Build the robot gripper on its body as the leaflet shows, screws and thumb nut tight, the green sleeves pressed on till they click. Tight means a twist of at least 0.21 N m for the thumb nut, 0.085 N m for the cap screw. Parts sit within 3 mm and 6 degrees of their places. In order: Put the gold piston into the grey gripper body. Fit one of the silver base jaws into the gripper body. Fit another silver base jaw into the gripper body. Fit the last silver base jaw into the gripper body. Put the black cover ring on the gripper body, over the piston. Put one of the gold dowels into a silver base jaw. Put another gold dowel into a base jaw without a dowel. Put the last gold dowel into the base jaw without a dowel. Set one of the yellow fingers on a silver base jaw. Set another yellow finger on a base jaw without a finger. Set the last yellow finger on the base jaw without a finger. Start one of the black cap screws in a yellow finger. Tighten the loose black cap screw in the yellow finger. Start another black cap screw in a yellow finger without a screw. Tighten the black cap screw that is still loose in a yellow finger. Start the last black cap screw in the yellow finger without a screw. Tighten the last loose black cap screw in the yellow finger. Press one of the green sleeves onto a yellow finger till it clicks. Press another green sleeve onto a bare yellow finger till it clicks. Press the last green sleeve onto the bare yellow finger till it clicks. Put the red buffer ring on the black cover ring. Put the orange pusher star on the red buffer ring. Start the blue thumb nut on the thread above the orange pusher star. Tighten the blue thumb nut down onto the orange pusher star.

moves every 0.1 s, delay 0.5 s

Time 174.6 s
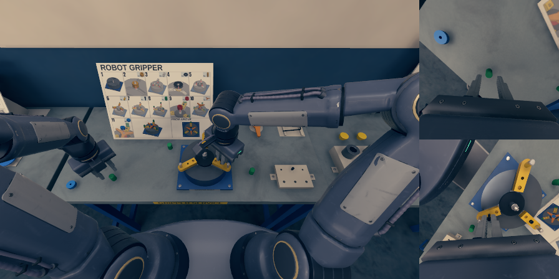C555 R509635324500600500429500571009e574544296 L410650319500600500570500571035e428533269 E500554

R500504499
R501504499
R501504499
hold
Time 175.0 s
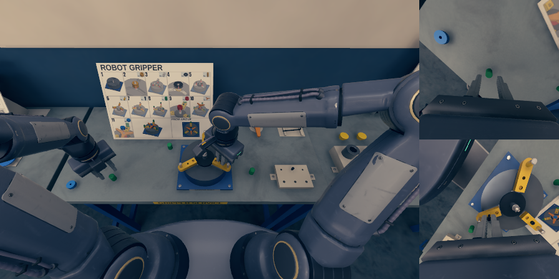C555 R509636324500600500429500571009e574545297 L410650319500600500570500571035e428533269 E500554

R500500499
hold
hold
R500500499500522500500
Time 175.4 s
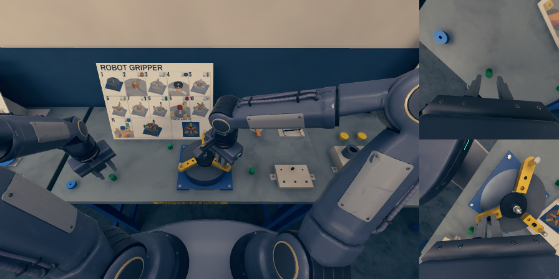C555 R509638324500600500429500571009e574545298 L410650319500600500570500571035e428533269 E500554

R500500499500545500500
R500500499501555500500
R500500499501555500500
R500500499500555500500
R500500499500555500500
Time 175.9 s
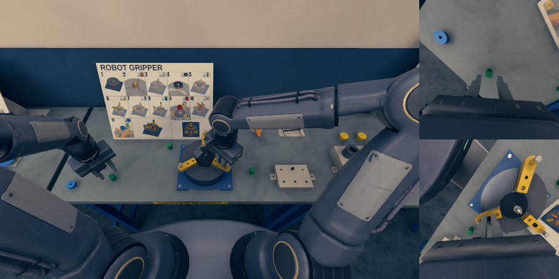C555 R509639324500600500431500573009e574545298 L410650319500600500570500571035e428533269 E500554

R500500499500555500500
R500500499500556500500e493496494
R500500499501555500500
R500500499501556500500
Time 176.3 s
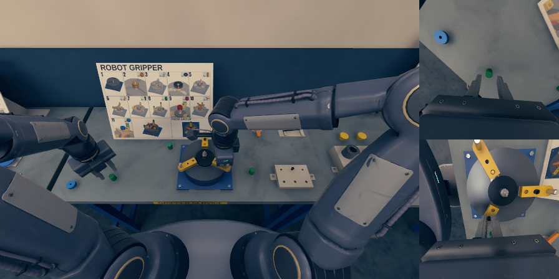C555 R509639325500600500505500600009e570542294 L410650319500600500570500571035e428533270 E500554

R500500499500555500500
R500500499500555501500
R500500499500556501500
R500500499500555500500
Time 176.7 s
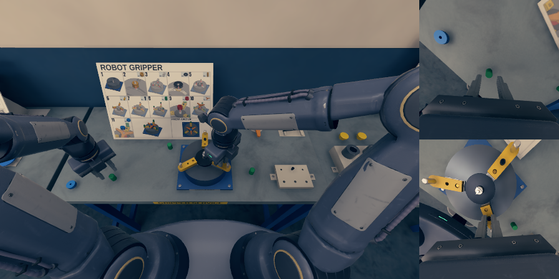C555 R509639324500600500576500565009e566539291 L410650319500600500570500571035e428533269 E500554

R500500499500555500500
R500500499500555500500
R501500499500555500500
R501500499500555500500
